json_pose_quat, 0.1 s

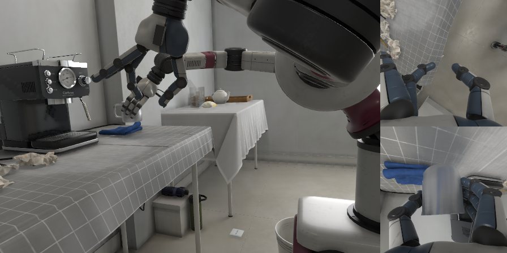R 888 -78 857, 60 22 -77, -34 94 0, 72, tips 0 -48 144, 23 40 146, 0 41 146, -23 36 146. L 520 370 932, 37 -8 -93, -89 -34 -32, 33, tips 0 26 145, 23 -101 131, 0 -24 146, -23 -102 129. Camera 245 823 948, 39 -91 -16, -92 -39 -5
{"right": {"position": [0.888, -0.078, 0.857], "rotation": [0.333, -0.161, 0.927, 0.060], "gripper": 0.072, "thumb": [0.000, -0.048, 0.144], "index": [0.023, 0.040, 0.146], "middle": [0.000, 0.041, 0.146], "ring": [-0.023, 0.036, 0.146]}, "left": {"position": [0.520, 0.370, 0.932], "rotation": [0.073, -0.799, 0.570, -0.177], "gripper": 0.033, "thumb": [0.000, 0.026, 0.145], "index": [0.023, -0.101, 0.131], "middle": [0.000, -0.024, 0.146], "ring": [-0.023, -0.102, 0.129]}}

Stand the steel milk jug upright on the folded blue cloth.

{"right": {"position": [0.916, -0.112, 0.857], "rotation": [0.339, -0.117, 0.932, 0.042], "gripper": 0.057, "thumb": [0.000, -0.019, 0.140], "index": [0.023, 0.025, 0.144], "middle": [0.000, 0.026, 0.144], "ring": [-0.023, 0.020, 0.144]}, "left": {"index": [0.023, -0.103, 0.129], "ring": [-0.023, -0.103, 0.129]}}
